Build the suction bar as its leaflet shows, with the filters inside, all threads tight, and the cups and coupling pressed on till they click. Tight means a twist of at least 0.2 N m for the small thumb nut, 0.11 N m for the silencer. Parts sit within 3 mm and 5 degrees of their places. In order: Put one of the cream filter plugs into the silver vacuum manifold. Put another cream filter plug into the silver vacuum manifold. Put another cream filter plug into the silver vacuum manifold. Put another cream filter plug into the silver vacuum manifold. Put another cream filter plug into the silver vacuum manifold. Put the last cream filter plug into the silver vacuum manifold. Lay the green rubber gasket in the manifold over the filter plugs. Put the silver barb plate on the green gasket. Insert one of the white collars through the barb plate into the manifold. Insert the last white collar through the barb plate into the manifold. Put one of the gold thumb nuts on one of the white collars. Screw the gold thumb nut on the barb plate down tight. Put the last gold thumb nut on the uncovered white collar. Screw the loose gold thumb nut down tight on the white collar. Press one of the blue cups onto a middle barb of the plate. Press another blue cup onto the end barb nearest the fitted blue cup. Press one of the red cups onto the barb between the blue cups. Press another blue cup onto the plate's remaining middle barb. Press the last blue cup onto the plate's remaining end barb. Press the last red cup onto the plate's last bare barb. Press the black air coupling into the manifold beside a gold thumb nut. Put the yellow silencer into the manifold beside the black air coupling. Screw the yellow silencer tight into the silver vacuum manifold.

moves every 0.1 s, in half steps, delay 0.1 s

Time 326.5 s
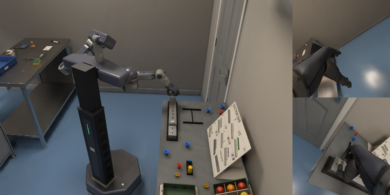C534 R550773651499600502599502488008t518531607i518562608m506546563r490542556l478542551e448729660 L382738757500600500500500400096t515512623i521394624m504394625r487393622l472396602e324727695

R500518497
R500516497
R500516497
R500516497
R500510497
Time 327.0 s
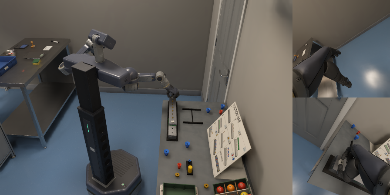C534 R550778651498600502599502488008t518531607i518562608m506546563r490542556l478542551e448732659 L382738757500600500500500400096t515512623i521394624m504394625r487393622l472396602e324727695

hold
hold
Rt499502499i501495498r500501500
Rt500501499i500498499
Rt500499500i500501500r500499500
Rt500497500i500502500r500499500
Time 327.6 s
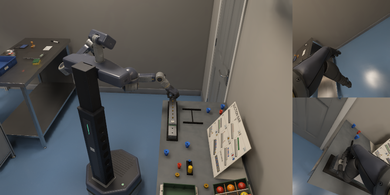C534 R550779651498600502599502488008t517531607i518562608m506546563r490543556l478542551e447732659 L382738757500600500500500400096t515512623i521394624m504394625r487393622l472396602e324727695

Rt500496501i500503500
Rt500495500i500504500
Rt499495500i499507499m500499505r500500503l501498502
Rm500499506r500499504l500498505
Rm500500506r500499508l500499504
